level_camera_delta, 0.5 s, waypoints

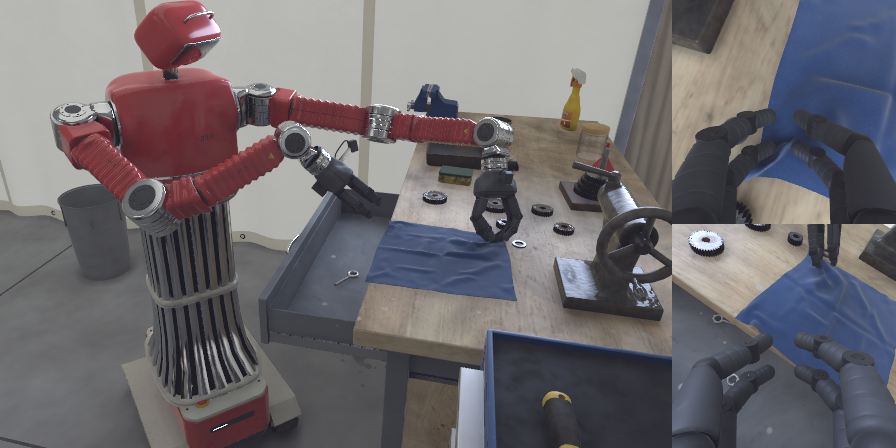R 80 506 1096, 72 69 10, 34 -22 -92, 20, tips 18 -18 146, 18 18 147, -18 18 147, -18 -18 146. L 377 567 1073, 2 86 -51, -100 0 -3, 15, tips 18 16 146, 18 -16 146, -18 -16 146, -18 16 147. Camera 744, 0 45 89, 100 -1 0

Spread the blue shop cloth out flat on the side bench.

R499499494503503502499t500500500i500500500m500500500r500500501 L500500501500501500501t500500500i500500500m500500500r500500500
